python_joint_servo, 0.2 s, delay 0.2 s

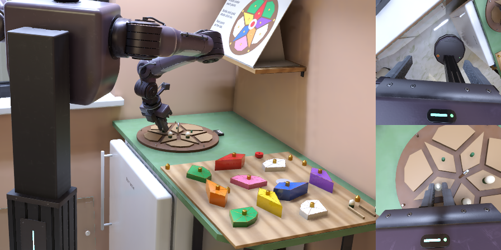R joints 80 28 -110 92 -60 -42 -9, 556 -143 38, 51 -18 -84, -33 -94 0, 15. L joints -9 139 43 124 -77 54 154, 358 218 415, 0 0 -100, 0 -100 0, 110. Torso joints 841. Base. Camera -1447 -763 755, 92 24 -32, 27 -96 5
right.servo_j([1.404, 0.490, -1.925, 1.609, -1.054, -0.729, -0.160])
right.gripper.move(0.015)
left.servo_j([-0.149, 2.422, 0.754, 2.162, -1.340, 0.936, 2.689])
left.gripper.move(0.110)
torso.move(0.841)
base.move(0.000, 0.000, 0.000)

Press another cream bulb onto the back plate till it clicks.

right.servo_j([1.405, 0.493, -1.925, 1.613, -1.052, -0.731, -0.160])
right.gripper.move(0.028)
left.servo_j([-0.149, 2.421, 0.754, 2.163, -1.340, 0.936, 2.690])
